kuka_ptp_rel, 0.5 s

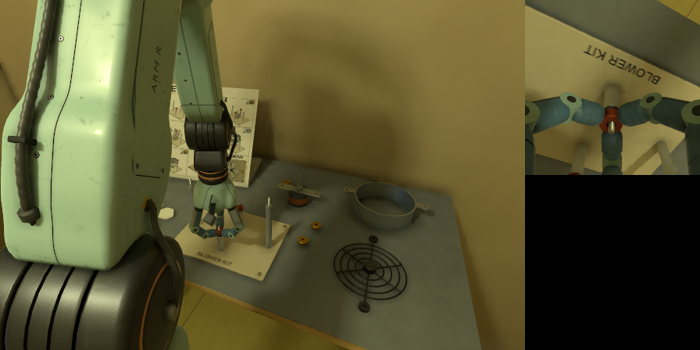R joints -17 20 134 -6 19 -63, 311 100 57, 0 0 -100, 9 100 0, 14, tips 0 -16 132, 12 7 132, -13 7 132. Torso joints 280. Base. Camera -113 -190 526, 78 34 -53, 39 -92 0

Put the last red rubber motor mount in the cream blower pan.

PTP_REL {A1 0.03, A2 1.13, A3 0.04, A4 -0.38, A5 -1.17, A6 0.37}
GRIP(0.3)
